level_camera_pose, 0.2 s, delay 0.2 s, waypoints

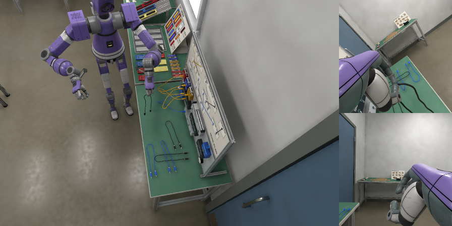R -453 1267 855, 58 62 -53, -13 -57 -81, 9, tips 18 30 106, 18 64 108, 6 44 74, -10 40 66. L -43 1280 920, 4 97 -26, -14 26 96, 0, tips 17 -38 107, 19 -51 108, 7 -45 63, -10 -44 55. Base. Camera 1576, 7 85 52, 100 -8 0
R387817464558562447487443419009t500500500i500500500m500500500r500500500 L489820480504597474486526596000t500500500i500500500m500500500r500500500 B500500500

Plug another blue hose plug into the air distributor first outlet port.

R387817464559561447487443419009i500500501r500501499 L493822462506596471483530594000t501493496i501507496m500500501r500501500
